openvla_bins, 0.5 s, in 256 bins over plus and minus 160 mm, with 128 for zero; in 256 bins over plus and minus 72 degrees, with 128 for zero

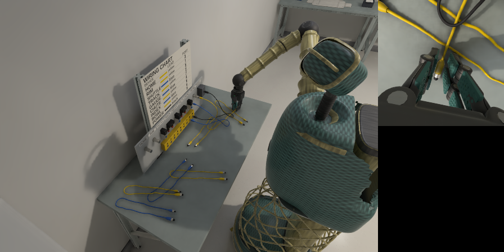R 345 -137 1662, 8 70 71, -75 -43 50, 20. Base. Camera 1109, -5 -71 -70

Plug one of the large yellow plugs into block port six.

124 138 131 128 128 128 45 128 128 128
